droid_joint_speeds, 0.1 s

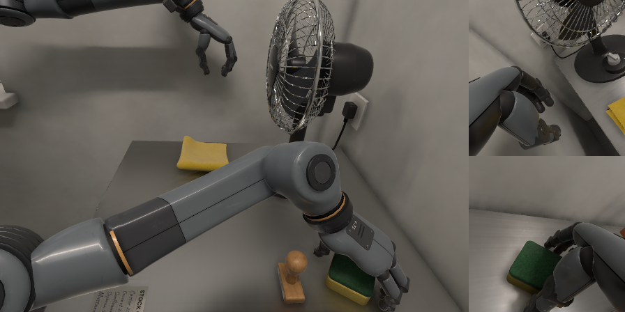R joints 12 39 13 77 4 -73 72, 539 -656 22, 21 3 -98, 17 -99 1, 92, tips 17 -8 123, 29 101 125, 6 101 125, -17 101 121. L joints 84 3 -47 43 59 -64 5, 711 -158 201, 1 0 -100, -70 71 -1, 30, tips 17 -24 123, 26 -70 125, 6 -70 124, -15 -70 121. Torso joints 727. Camera 192 -670 403, 65 53 -55, 66 -75 6

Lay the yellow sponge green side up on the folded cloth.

[0.00, 0.00, 0.00, 0.00, 0.00, 0.00, 0.00, 0.05, -0.002, 0.010, 0.006, -0.002, -0.023, -0.004, 0.000, -0.010, 0.000, 0.004, -0.022, 0.002, 0.00, 0.00, 0.00, -0.01, 0.00, 0.00, -0.01, 0.68, 0.000, 0.000, 0.000, 0.000, 0.000, 0.000, 0.000, 0.000, 0.000, 0.000, 0.000, 0.000, 0.000]
